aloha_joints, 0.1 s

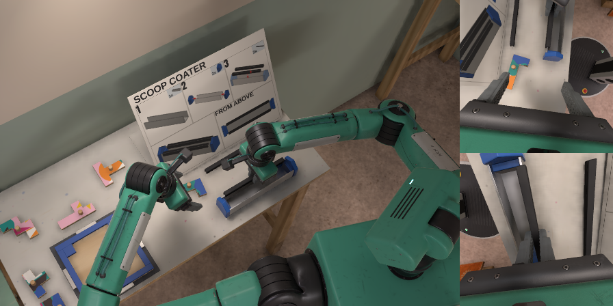R joints 73 -5 -82 92 73 -100 165, 444 171 54, 0 -1 -100, 94 34 0, 11. L joints -27 78 35 129 105 -80 -39, 401 368 144, 15 -47 -87, -95 -31 0, 90. Torso joints 577. Base. Camera -168 481 1498, 43 -16 -89, -23 -97 6
[-0.469, 1.365, 0.615, 2.260, 1.837, -1.388, -0.677, 0.81, 1.282, -0.085, -1.430, 1.613, 1.280, -1.746, 2.872, 0.10, 0.577, 0.000, 0.000, 0.000]

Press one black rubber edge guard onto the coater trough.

[-0.469, 1.365, 0.615, 2.260, 1.837, -1.388, -0.677, 0.81, 1.281, -0.086, -1.430, 1.612, 1.280, -1.745, 2.871, 0.00, 0.577, 0.000, 0.000, 0.000]
